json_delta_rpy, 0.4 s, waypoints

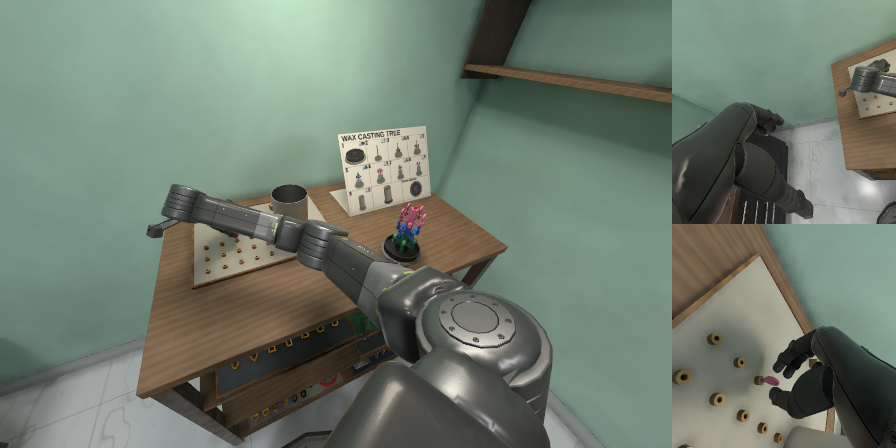R 651 -266 55, -17 -38 -91, 92 -39 0, 18, tips 15 31 124, 24 63 126, 6 64 125, -10 40 66, -22 40 59. L 368 51 510, 0 0 -100, -100 0 0, 96, tips 15 12 123, 21 -106 124, 4 -106 125, -13 -107 122, -28 -104 102. Head -49 37. Camera 97 -67 530, 48 -60 -64, -75 -66 6

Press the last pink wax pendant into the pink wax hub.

{"right": {"position": {"x": 0.1, "y": -0.2, "z": -13.2}, "rotation": {"roll": 0.2, "pitch": -0.1, "yaw": 0.1}, "grip": 0.19, "thumb": {"thumb_x": 0.1, "thumb_y": -0.1, "thumb_z": 0.0}, "middle": {"middle_x": 0.0, "middle_y": -0.6, "middle_z": 0.0}, "ring": {"ring_x": 0.0, "ring_y": 0.0, "ring_z": -0.1}, "little": {"little_x": 0.1, "little_y": 0.1, "little_z": -0.2}}, "left": {"position": {"x": 0.0, "y": -0.3, "z": 0.3}}}
